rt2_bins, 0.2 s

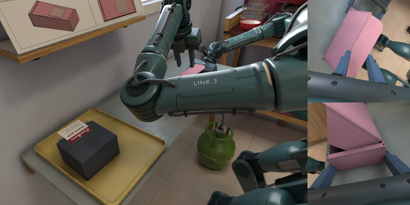R 455 -71 21, 0 88 -47, 100 0 0, 100. L 421 52 176, 0 -32 -95, -95 -31 10, 36. Base. Camera 68 621 475, 54 -61 -58, -76 -65 -2

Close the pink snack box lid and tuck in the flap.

0 128 128 128 128 128 128 51 130 115 125 149 125 109 172 128 128 128
